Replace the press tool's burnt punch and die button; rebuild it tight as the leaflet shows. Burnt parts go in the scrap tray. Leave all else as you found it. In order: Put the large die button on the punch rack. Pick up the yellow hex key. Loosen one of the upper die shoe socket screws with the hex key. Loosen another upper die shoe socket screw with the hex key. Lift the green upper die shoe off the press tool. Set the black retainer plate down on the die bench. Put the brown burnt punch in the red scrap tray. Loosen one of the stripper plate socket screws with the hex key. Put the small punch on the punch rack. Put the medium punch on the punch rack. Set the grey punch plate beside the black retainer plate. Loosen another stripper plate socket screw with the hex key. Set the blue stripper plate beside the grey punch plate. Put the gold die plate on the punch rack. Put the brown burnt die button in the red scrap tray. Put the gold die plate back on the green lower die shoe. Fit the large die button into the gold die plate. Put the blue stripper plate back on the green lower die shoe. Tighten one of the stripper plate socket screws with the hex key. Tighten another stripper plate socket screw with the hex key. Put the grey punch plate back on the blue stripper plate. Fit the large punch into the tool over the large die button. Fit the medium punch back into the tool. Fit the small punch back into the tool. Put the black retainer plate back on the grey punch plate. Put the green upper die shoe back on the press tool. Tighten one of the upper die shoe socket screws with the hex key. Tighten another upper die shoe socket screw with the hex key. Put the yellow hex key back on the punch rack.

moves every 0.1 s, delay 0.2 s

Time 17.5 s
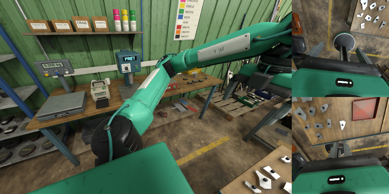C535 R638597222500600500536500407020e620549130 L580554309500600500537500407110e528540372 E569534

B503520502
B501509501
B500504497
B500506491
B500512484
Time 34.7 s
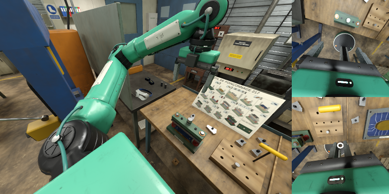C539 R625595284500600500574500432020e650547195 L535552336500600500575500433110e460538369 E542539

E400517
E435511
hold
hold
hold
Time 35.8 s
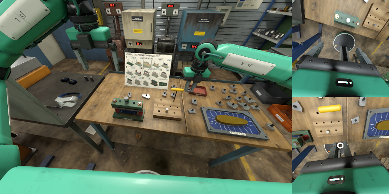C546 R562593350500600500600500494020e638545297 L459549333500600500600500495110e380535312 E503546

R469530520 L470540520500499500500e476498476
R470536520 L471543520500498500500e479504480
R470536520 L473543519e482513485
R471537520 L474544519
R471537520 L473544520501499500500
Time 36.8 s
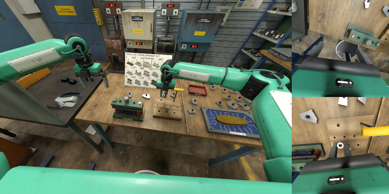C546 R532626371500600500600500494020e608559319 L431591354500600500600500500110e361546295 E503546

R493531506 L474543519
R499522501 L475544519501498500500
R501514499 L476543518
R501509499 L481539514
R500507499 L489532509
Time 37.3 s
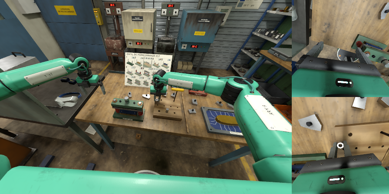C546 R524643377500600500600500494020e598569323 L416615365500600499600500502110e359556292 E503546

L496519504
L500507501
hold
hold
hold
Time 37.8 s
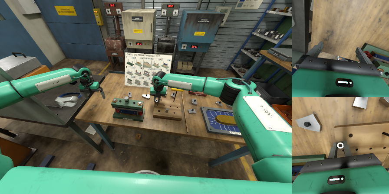C546 R524645377501600500600499495020e597570324 L410629370500600500600500503110e359561294 E503546

hold
L501498500
L502497499
hold
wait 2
R501506499500500501514
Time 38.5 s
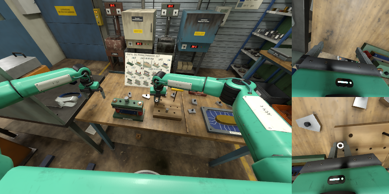C546 R524645377501600500600499495020e597570324 L410629370500600500600500503110e359561294 E503546

R501506499500500501512
hold
hold
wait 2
R500496499
R501488499500500501505
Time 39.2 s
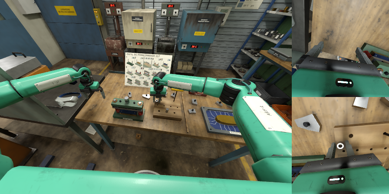C546 R524646377501600500600499494033e598571323 L410629370500600500600500503110e359561294 E503546

R504470499500505501500
R509454499500511500503
R516447499500520500500
R522450499500528500507e516473495
R525452500499533500500
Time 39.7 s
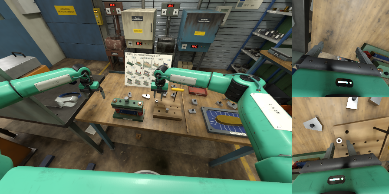C546 R527632377500600501599500483041e601565322 L410629369500600500600500503110e359561293 E503546

R526455500499535500507
R528465500500538500500
R529476500500539500505
R529485500499540500500
R530490501499540500500
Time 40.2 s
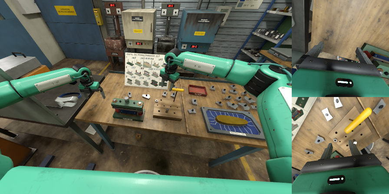C546 R540610377500600501568501427060e611553318 L410629370500600500600500503110e359561293 E503546

R530492501500540500500
R528495500500539499500
R524502500500533499500e510498493
R519510500500526500500 L500499499
R510508499500514500500
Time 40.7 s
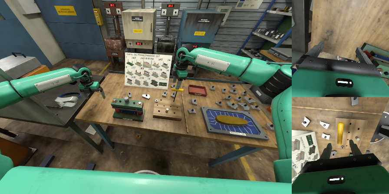C546 R554606378500600500503500400060e620550312 L410629370500600500600500503110e359561293 E503546

R504503499500505500500
hold
hold
hold
L501499499
hold
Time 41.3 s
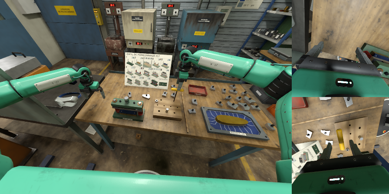C546 R558609378500600500485500401060e623550311 L410629370500600500600500503110e359561293 E503546

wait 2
R501515497
R502531496499500500492
R503539497
R501536499
R500534499501500500492
R500532498
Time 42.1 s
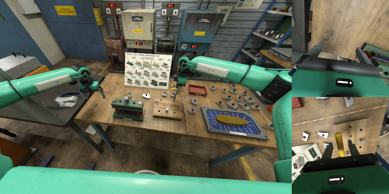C546 R559620378500600499485499401052e623555311 L410629370500600500600500503110e359561293 E503546

R501523498500500500496
R501512499
R501505499
hold
R500501499500500501492
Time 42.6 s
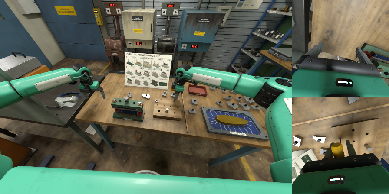C546 R559634378501600499485499401040e622562311 L410629370500600500600500503110e359561293 E503546

R500501499
R501501499500500500492
hold
R500501498500500500492
hold
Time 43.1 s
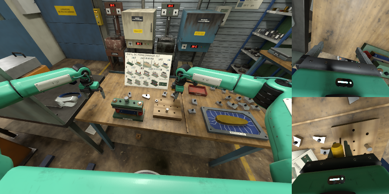C546 R559634378500600500485500401024e622562311 L410629370500600500600500503110e359561293 E503546

R500501498500500500492
hold
R500501499500500501492
hold
hold
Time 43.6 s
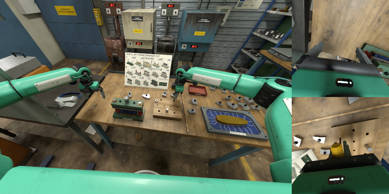C546 R559634378501600500485500401019e622562312 L410629370500600500600500503110e359561293 E503546

R500498499
R500493499
R500481499
R500469498e500484501
R500463498
R500465498
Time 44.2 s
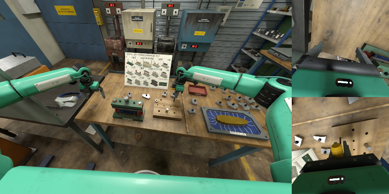C546 R559631378500600499485500401019e622561311 L410629370500600500600500503110e359561293 E503546

R501479499
R501492500
hold
hold
R485484494500511500500
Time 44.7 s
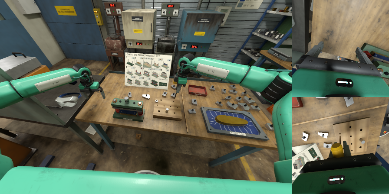C546 R559618378500600500485500401019e623555311 L410629370500600500600500503110e359561293 E503546

R469471490500524499500
R456470488500533499500
R451478488500537500500
R449481487500539500500
R449482487499540500500e465485516
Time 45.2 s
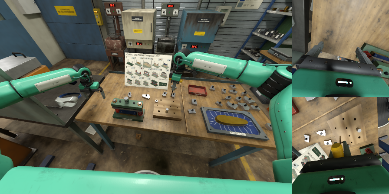C546 R547610375500600500456500410019e618551314 L410629370500600500600500503110e359561293 E503546

R449481487500540500500e465485514
R449481486500540500500e464488513
R449481486500540500500e461487512
R450481487500540500500
R450481487500540500500
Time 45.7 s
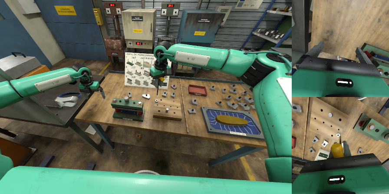C546 R520600369500600500407500463019e600543322 L410629370500600500600500503110e359561293 E503546

R449481486500540500500
R450481486500539500500
R449482486500540500500
R449485487500541501500
R449491487500541500500
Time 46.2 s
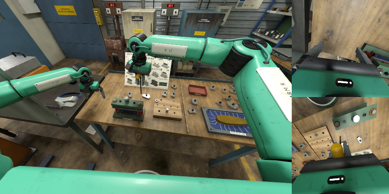C546 R492590362500600500406500534019e578534325 L410629370500600500600500503110e359561293 E503546

R451503487500539500500
R456516487500535500500
R470526491500524500500
R486529495500513501500
R497521498
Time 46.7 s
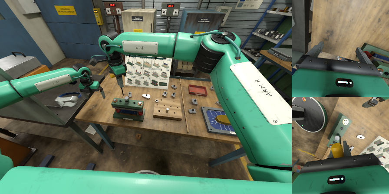C546 R465589356500600500452500588019e553531325 L410629370500600500600500503110e360561293 E503546

R501511499
R501503498
R500500498
hold
hold
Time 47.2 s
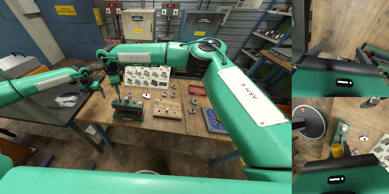C546 R461599355499600500463500593019e549535325 L410629370500600500600500503110e359561293 E503546

hold
hold
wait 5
R502499498
hold
R502498499
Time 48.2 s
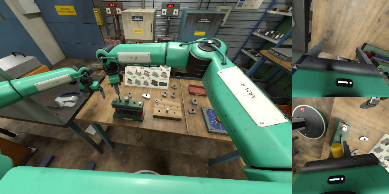C546 R461599355500600500462500593019e549535325 L410629370500600500600500503110e359561293 E503546

hold
hold
R501500500500502499500
R500502502
R500505501501501500500
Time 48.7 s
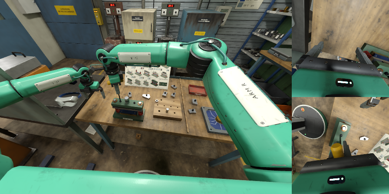C546 R461599355500600500462500593019e550535325 L410629370500600500600500503110e359561293 E503546

R501506500
R502504499
R502501499
hold
hold
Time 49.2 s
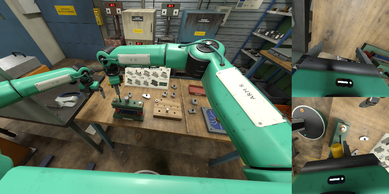C546 R461601356500600500464499593019e549536325 L410629370500600500600500503110e360561293 E503546

R502502499500478499500
R502502499500456500500
R502502499500446500500
R502502500501445500500
R501502500501445500500
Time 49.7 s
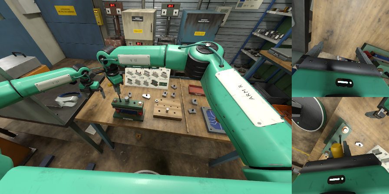C546 R461601356500600500430500572019e549538326 L410629370500600500600500503110e360561294 E503546

R501502500501445500500
R501502500501445500500
R501502500501445501500
R501502500501445501500
R501502501501445501500
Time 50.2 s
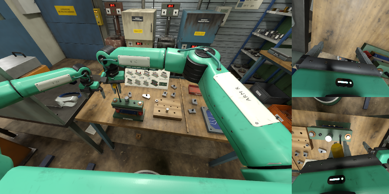C546 R461601356501600500402501480019e549542327 L410629370500600500600500503110e359561294 E503546

R501502501501445501500
R501502500501445501500
R500502500501445501500
R500502500501445501500
R500502500501445501500
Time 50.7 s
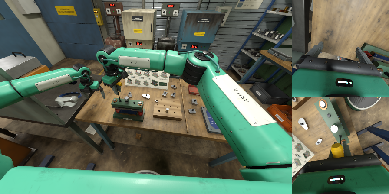C546 R461601356501600500465500406019e549545327 L410629370500600500600500503110e359561294 E503546

R500502499501445502500
R500502499500445502500
R500502499500445501500
R500501498500445501500
R500501498500445501500
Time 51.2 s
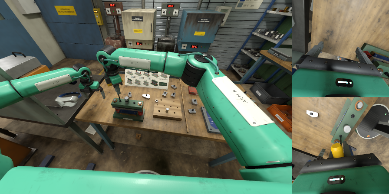C546 R461601356500600500560500420019e549547327 L410629370500600500600500503110e359561293 E503546

R501501498500445500500
R501501498500449500500
R501502498500467500500
hold
hold
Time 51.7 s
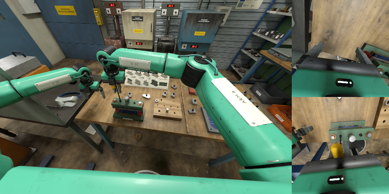C546 R461601356500600501600500502019e550549328 L410629370500600500600500503110e359561293 E503546

hold
R501496499500505500500
R501491499500513500500
R501490498500529500500
R501495498500543500500
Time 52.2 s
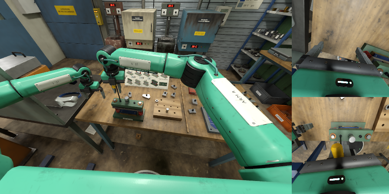C546 R461600356500600500600500501019e550549327 L410629370500600500600500503110e360561293 E503546

R502498498500550500500
R502499499500551500500
R501499499500551500500
R501499498500551500500
R501499498500551500500
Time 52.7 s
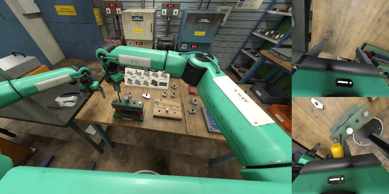C546 R461599356500600501569500428019e550546327 L410629370500600500600500503110e359561293 E503546

R501499498500552500500
R501499499500552500500
R501499499500551500500e496494499
R501499498500551500500
R501499498500551500500
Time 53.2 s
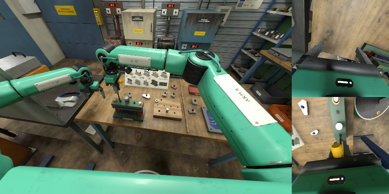C546 R461599356500600501481501402019e550544327 L410629370500600500600500503110e359561293 E503546

R501499499500552500500
R501499499500552500500
R502499498500551499500
R502499498500551499500
R501499499500551500500
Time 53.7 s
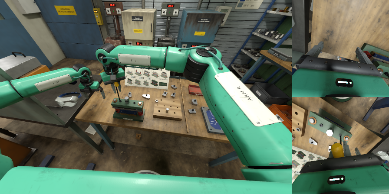C546 R461599356500600501409500459019e550541326 L410629370500600500600500503110e359561293 E503546

R501499499500552500500
R501499499500552500500
R501499498500551500500
R501499498500551500500
R501499499500548500500
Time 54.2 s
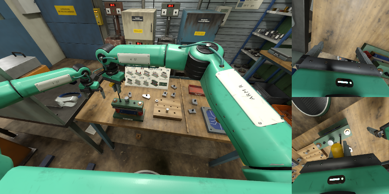C546 R461599356500600501413500550019e549538326 L410629370500600500600500503110e359561293 E503546

R501499499500531500500
hold
hold
R502499499500500500500
hold
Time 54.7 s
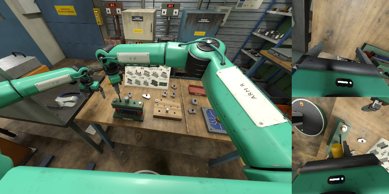C546 R461599356500600501453500588019e549535325 L410629370500600500600500503110e359561293 E503546

hold
R501498498
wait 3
R501504498
R501508497
R501506497
R501506498499500501500
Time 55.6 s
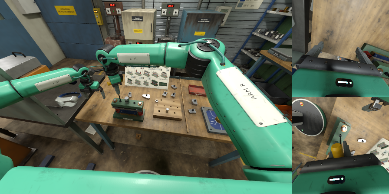C546 R461600356500600501453500588019e549536325 L410629370500600500600500503110e359561293 E503546

hold
R500506498
hold
R500501498
R500497498
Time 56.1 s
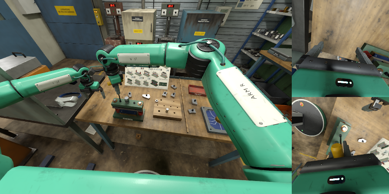C546 R461600356500600501453499588019e549536325 L410629370500600500600500503110e359561294 E503546

R500496498
hold
hold
hold
hold
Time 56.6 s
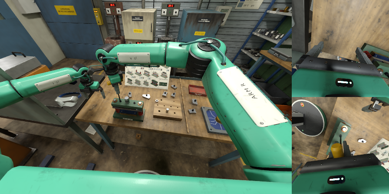C546 R461599355500600500453500588019e549535325 L410629370500600500600500503110e360561293 E503546

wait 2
R502504499
R503508499
R502506499
hold
R501502499500500499500
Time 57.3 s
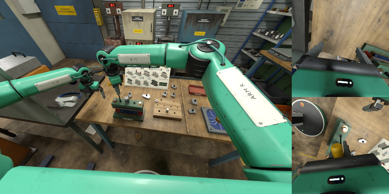C546 R461601355500600500453500588019e549536325 L410629370500600500600500503110e359561293 E503546

hold
R502501499500496500500
R502501499500478500500
R501501499500459500500
R501501500501449500500
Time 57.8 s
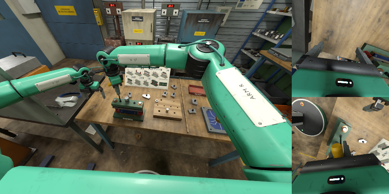C546 R461601356500600500451500587019e549536325 L410629370500600500600500503110e360561293 E503546

R501501500501447501500
R501501500500447501500
R501501500501447501500
R500501500501446501500
R500501500501446501500
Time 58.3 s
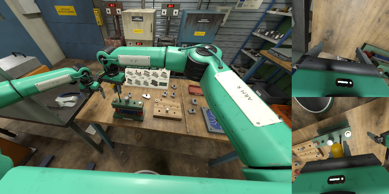C546 R461601356500600499402500519019e549540326 L410629370500600500600500503110e359561294 E503546

R500501500501447501500
R500501500501447501500
R500501500501447502500
R500501500501447502500
R500501500501447502500
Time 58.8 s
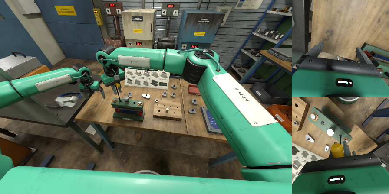C546 R461601356501600499429501429019e549543327 L410629370500600500600500503110e359561294 E503546

R500501500500446502500
R499501500500446502500
R499501500500447502500
R499501499500447502500
R499501498500446502500
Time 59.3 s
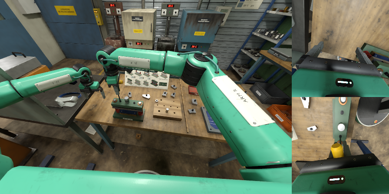C546 R461601356501600500519499402019e549546327 L410629370500600500600500503110e359561293 E503546

R500501498500446502500
R500501498500446502500
R500501498499447501500
R500501498499450501500
R501501498500468501500
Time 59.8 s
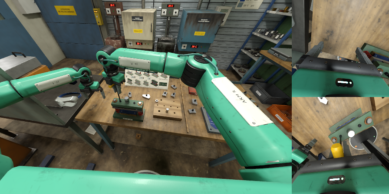C546 R461601356501600501592500460019e549548327 L410629370500600500600500503110e359561293 E503546

hold
hold
hold
R501495498499505500500
R501490498499513499500
